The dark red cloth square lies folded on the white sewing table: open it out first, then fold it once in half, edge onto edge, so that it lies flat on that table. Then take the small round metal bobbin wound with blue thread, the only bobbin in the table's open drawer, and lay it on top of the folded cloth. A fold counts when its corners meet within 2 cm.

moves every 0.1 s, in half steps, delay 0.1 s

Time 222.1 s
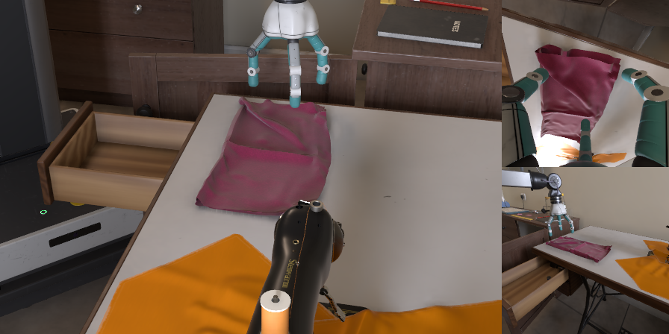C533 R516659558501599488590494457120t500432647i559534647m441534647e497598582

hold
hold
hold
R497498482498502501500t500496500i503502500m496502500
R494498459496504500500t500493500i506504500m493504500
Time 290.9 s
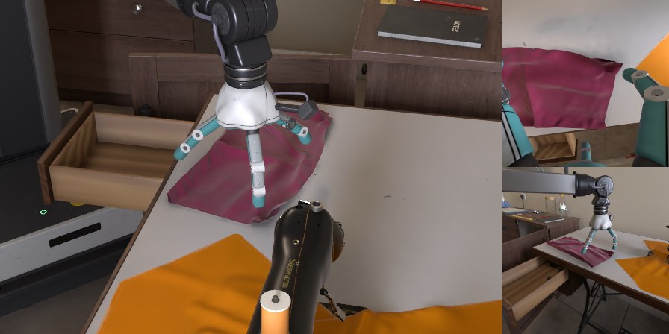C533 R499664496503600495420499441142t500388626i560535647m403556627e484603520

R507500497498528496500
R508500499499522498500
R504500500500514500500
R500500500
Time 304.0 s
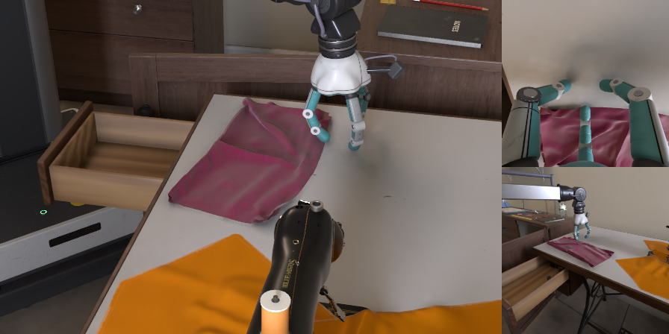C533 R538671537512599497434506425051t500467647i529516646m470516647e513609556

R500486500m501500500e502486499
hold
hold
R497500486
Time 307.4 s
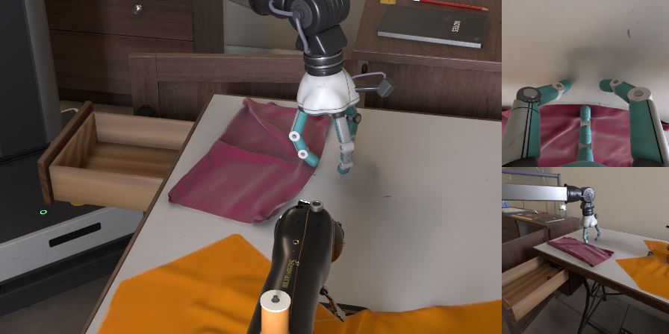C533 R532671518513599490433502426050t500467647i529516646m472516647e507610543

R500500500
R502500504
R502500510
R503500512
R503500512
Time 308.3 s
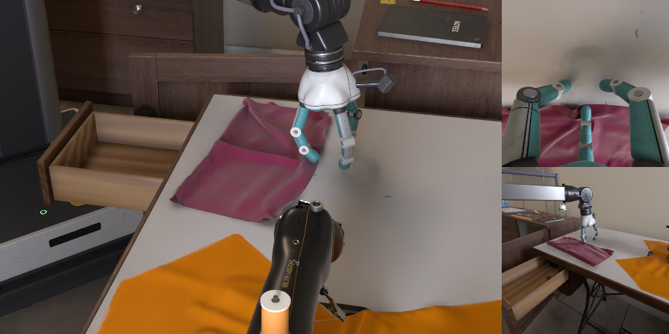C533 R532671522514599490433502426050t500467647i529516646m472517647e507610547

hold
hold
hold
R500498500
R500488500e500488500
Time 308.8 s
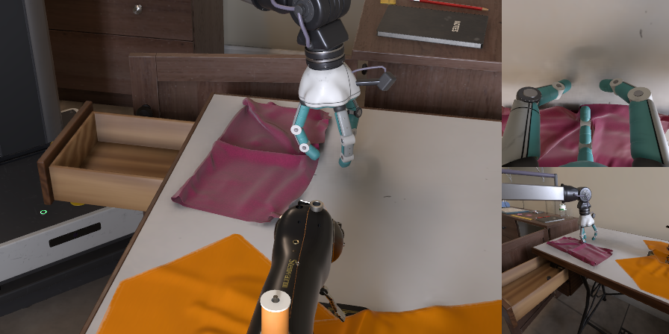C533 R533671523514599490433502426050t500467647i529516646m471516647e508610547

R500474500e500474500
R500466500m501500500e500468500
R500474500e500474500
hold
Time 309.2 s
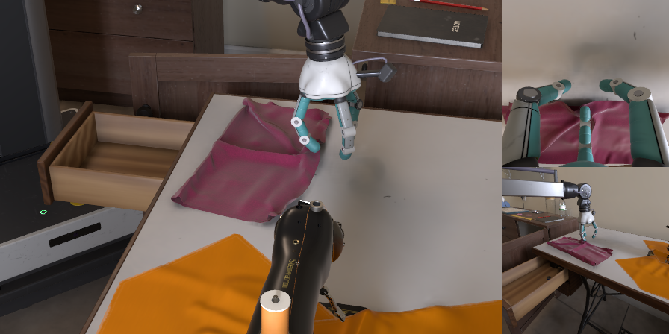C533 R533666523514599490433502426051t500467647i529516646m470516647e508606547

hold
hold
hold
R503498514
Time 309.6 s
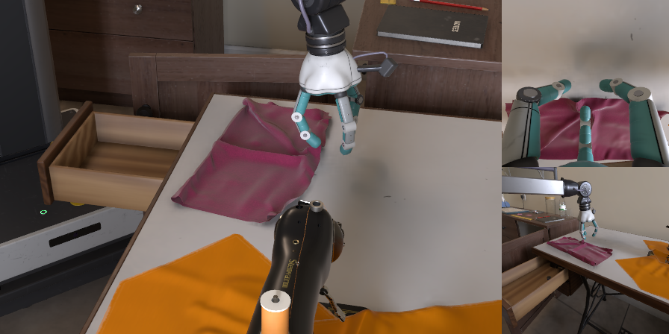C533 R533665523514599490433502426050t500467647i529516646m471516647e508604547

R508500529503500501500
R512500545
R514502555503500501500
R517500562504500500500
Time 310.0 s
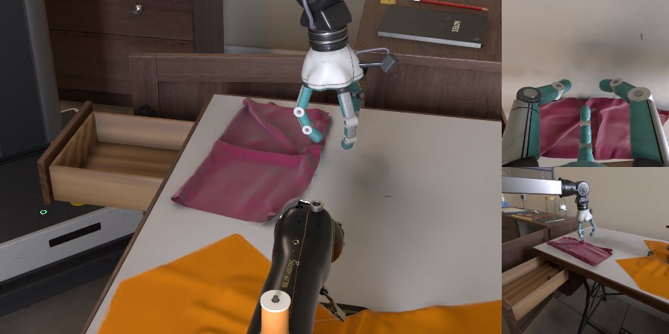C533 R535665530513599491433502426050t500467647i529516646m471516647e510604555

R516500560504500500500
R517500558504500500500
R516500560504500500500
R515500559504500500500
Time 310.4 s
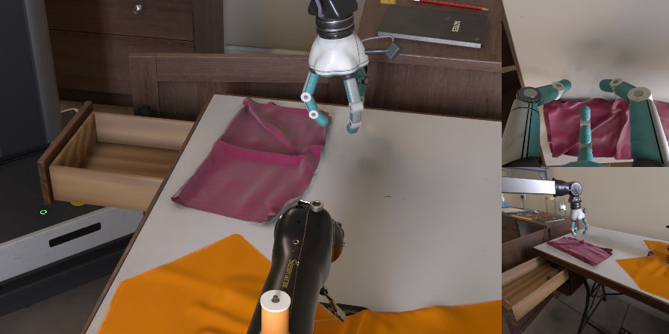C533 R538665543513599494433504426050t500467647i529516646m471516647e513604565

R515500557504500500500
R513500547
R509500533503500501500
R505500517
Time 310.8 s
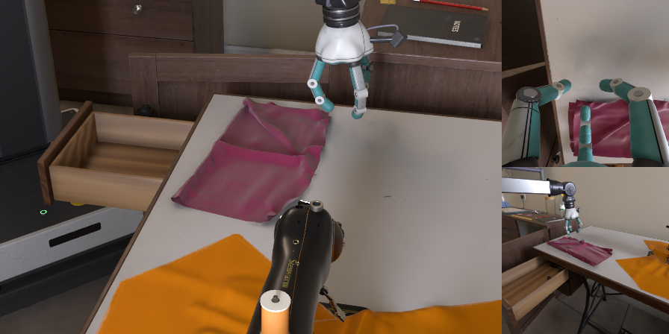C533 R541665554513599496433506426050t500467647i529516646m471516647e515604572

R502500506
hold
hold
R500504500
R500514500e500514500
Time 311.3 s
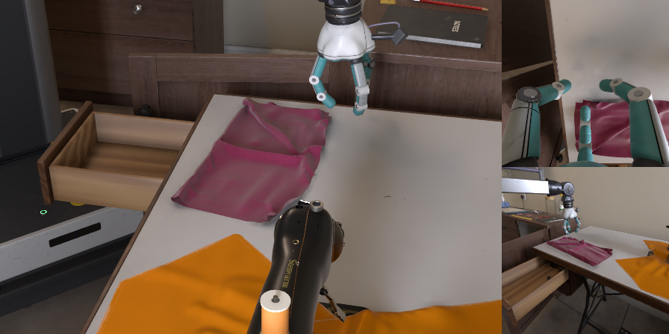C533 R542666556512599497433506426050t500467647i529516646m471516647e515604574

R500524500e500524500
R500524500e500524500
hold
R500502500
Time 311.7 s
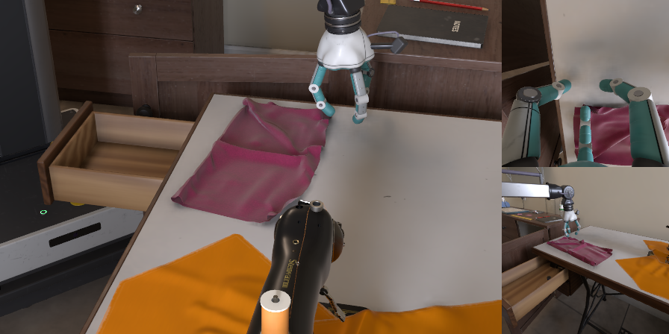C533 R542670556512599497433506426050t500467647i529516646m471516647e515609574

hold
hold
R498500501
hold
R498500501
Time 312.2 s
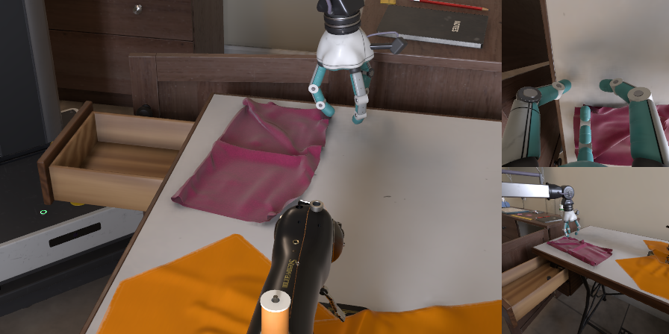C533 R541670556512599497433506426050t500467647i529516646m471516647e515609574

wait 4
R500502500
R500506500
R500508500
R500508500
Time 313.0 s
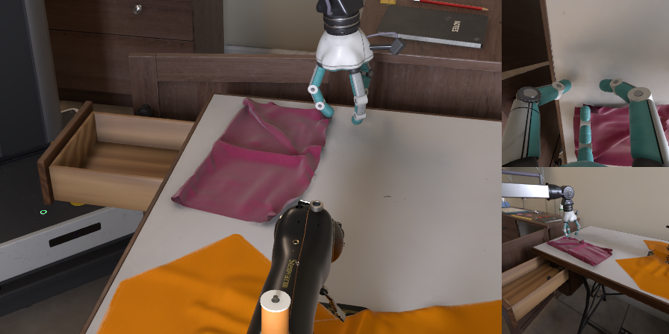C533 R541671556512599497433506426050t500467647i529516646m471516647e515610574

R500506500
R500506500
R502498499
hold
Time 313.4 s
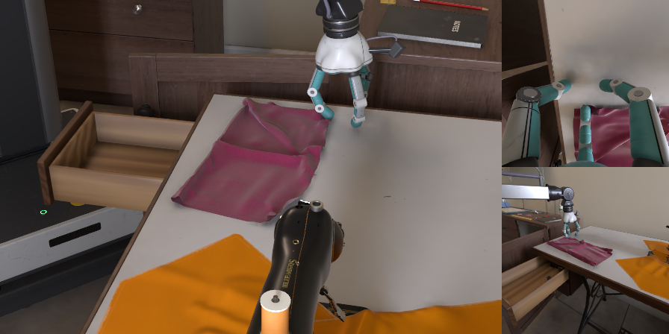C533 R541672556512599497433506426049t500467647i529516646m473515645e515610574

R502498499m498501501
hold
hold
R499500503
R500500506
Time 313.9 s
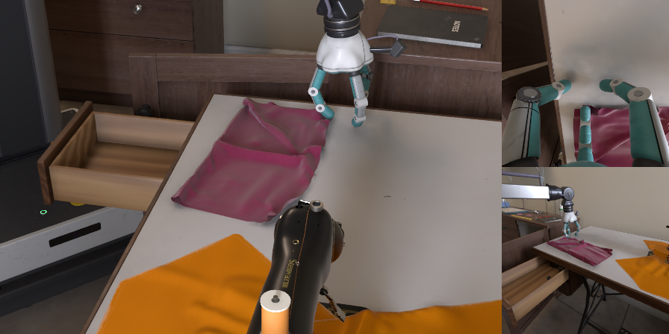C533 R541671556512599497433506426050t500467647i529516646m471516647e515610574

R501500508
R500500506
R500500506m500501500
R500500506m500501500
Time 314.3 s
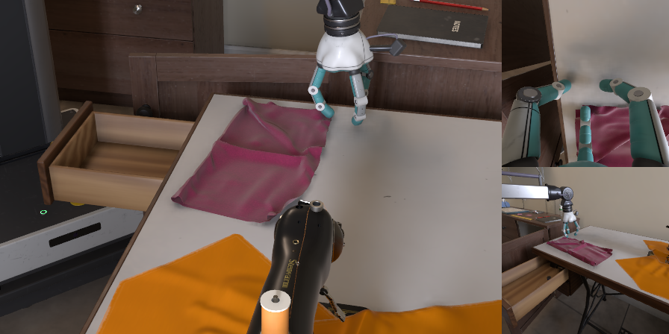C533 R541671558512599497433506426050t500467647i529516646m471516647e515610576

R500500506m500500501
R500500506m500499500
hold
hold
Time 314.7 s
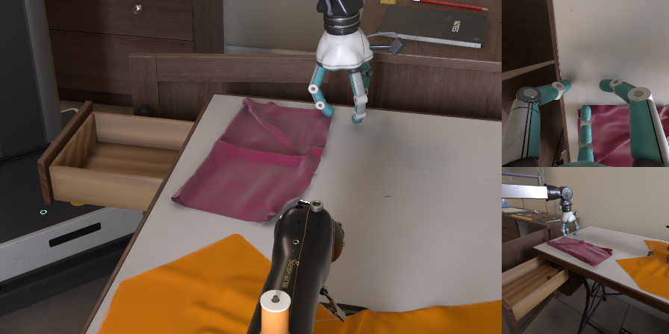C533 R542671559512599497433506426050t500467647i529516646m472517647e515610577

Rm499500500
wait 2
R499500503
R500500504
R502500506
R502500506
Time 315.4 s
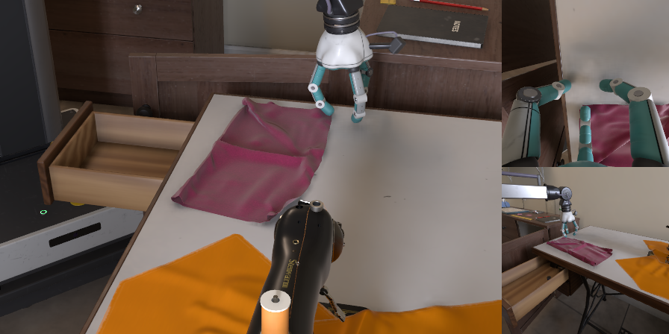C533 R542671560512599497433506426050t500467647i529516646m472516647e515610577

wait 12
Rm500501500
hold
hold
R500496500
R500482500e499484498
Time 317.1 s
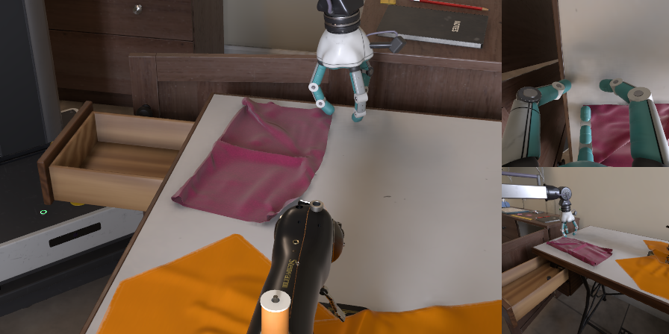C533 R542671560512599497433506426050t500467647i529516646m472517647e515610578

R500468500e499468498
R500462500m500499500e499462498
R500470500e500470500
R500484500e500484500
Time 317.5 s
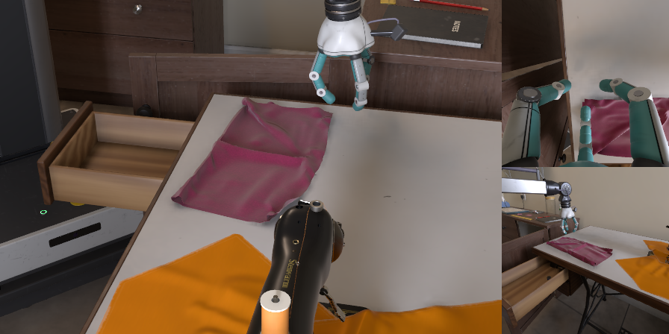C533 R542664560512599497433506426050t500467647i529516646m472517647e515603578

hold
hold
R490502487t500499500i501501500m498501500
R479500470t500495500i504503500m495503500
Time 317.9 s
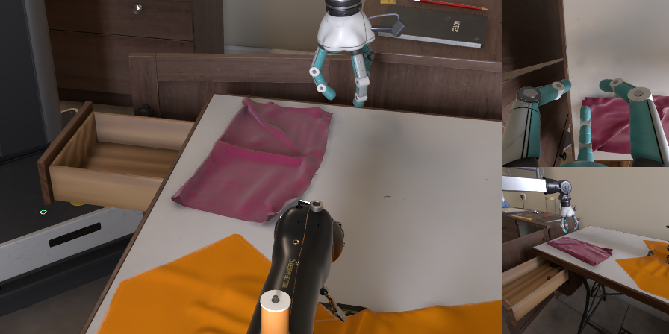C533 R542664560512599497433506426050t500467647i529516646m472516647e515603578

R468500453t500492500i507504500m493504500
R459500441t500490500i509505500m491505500
R454500435t500489500i510506500m490506500
R452500431t500489500i510506500m490506500
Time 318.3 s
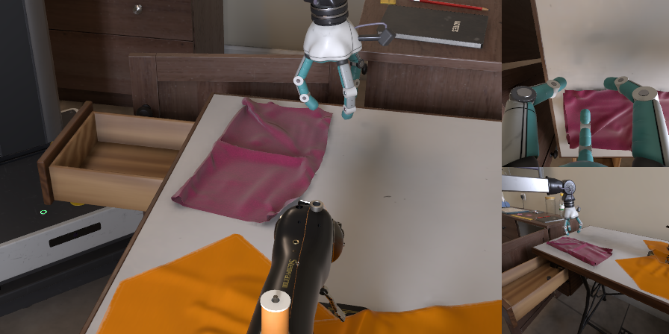C533 R533664547512599497433506426072t500456647i538522646m462522647e507603566

R454498430497498499500t500489500i510506500m490506500
R454498430t500489500i510506500m490506500
R452498431t500489500i510506500m490506500
R453500433t500489500i510506500m490506500
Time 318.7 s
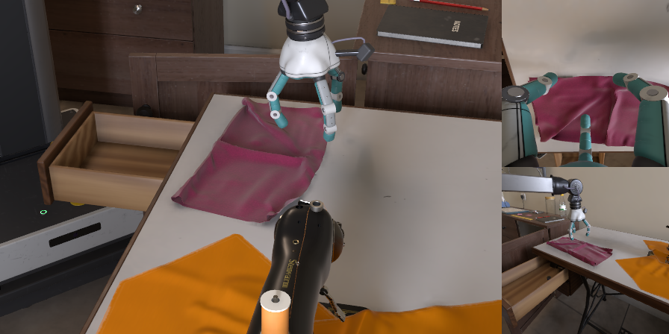C533 R523664532513599497434506425101t500441647i550529647m450529647e498603553

R452500431t500489500i510506500m490506500
R452500431t500489500i510506500m490506500
R454500430t500492500i510506500m490506500
R454500430t500490500i510506500m490505500
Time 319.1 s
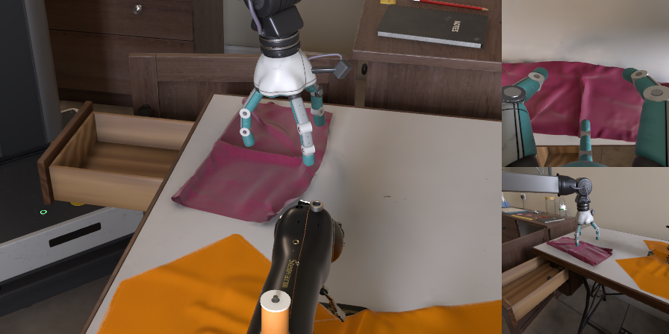C533 R512664518513599497434506425130t500427647i563537647m437537647e489603539

R452500431497502499500i508504499m492504499
R453500433t500494500i504502500
R454500435t500497499i502501500
R459500437
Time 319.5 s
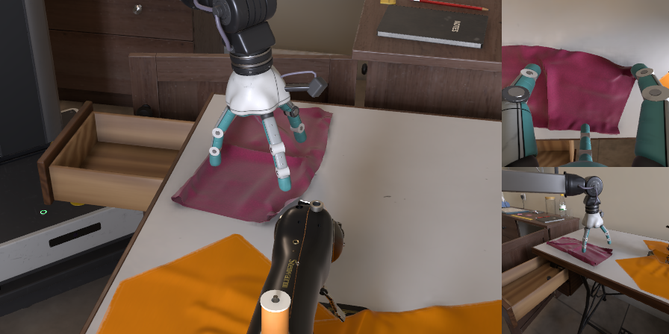C533 R502664503513599496433506426142t500419647i571541646m429540646e481603526

R467500451
R478500468t500499500
R489500483
hold
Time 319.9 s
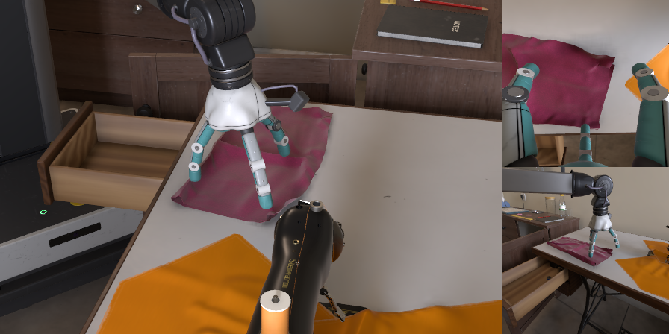C533 R497664495513599495433506426142t500418646i571541647m429541646e476603519

hold
hold
hold
R500500489
R500500478
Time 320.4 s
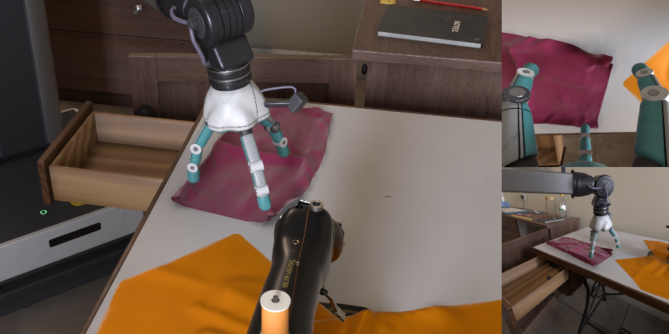C533 R497663494513599495433505426142t500418646i571541647m429541646e476603518

R499500481
hold
hold
hold
hold
